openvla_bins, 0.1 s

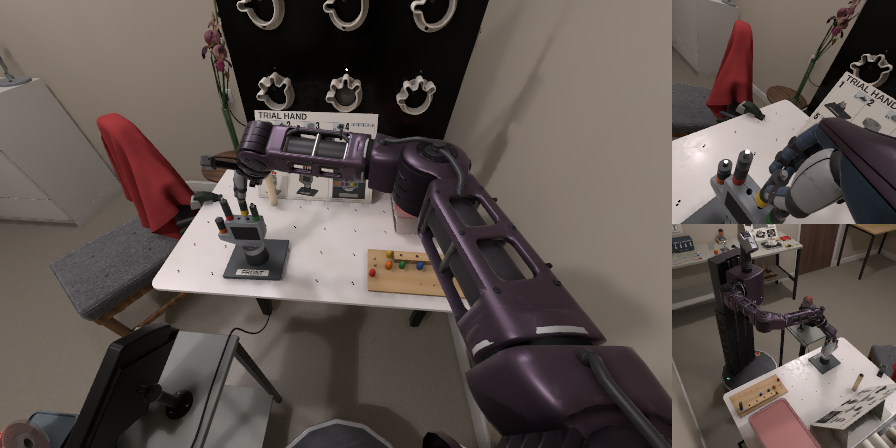R -217 -64 574, -32 73 61, -30 -69 66, 10, tips 13 26 104, 20 48 105, 5 49 105, -8 35 47, -18 35 43. Base. Head -14 46. Camera 613, 0 -70 -72

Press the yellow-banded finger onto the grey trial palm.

128 128 128 129 130 126 0 128 128 128 128 128 128 128 128 128 128 128 128 128 128 128 128 128 128 128 128
